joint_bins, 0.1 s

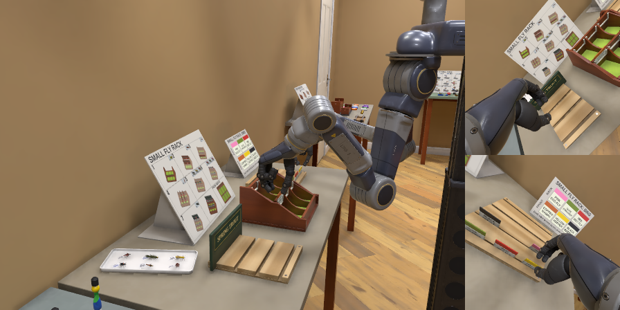R joints 76 12 -51 92 28 -63 -28, 476 -362 71, 8 1 -100, 100 2 8, 16, tips 15 31 124, 23 62 126, 6 62 126, -10 40 66, -21 39 60. L joints 46 21 5 113 34 -112 -46, 376 393 220, 0 0 -100, -97 24 0, 24, tips 15 -27 124, 23 -66 126, 7 -66 125, -10 -40 66, -22 -39 59. Torso joints 722. Base. Camera 112 1344 576, 37 -89 -26, -93 -38 0

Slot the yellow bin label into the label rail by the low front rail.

128 128 128 128 128 128 128 43 128 128 128 128 128 128 128 128 128 128 128 128 128 128 128 128 128 128 128 128 128 128 64 128 128 128 128 128 128 128 128 128 128 128 128 128 128 128 128 128 128 128
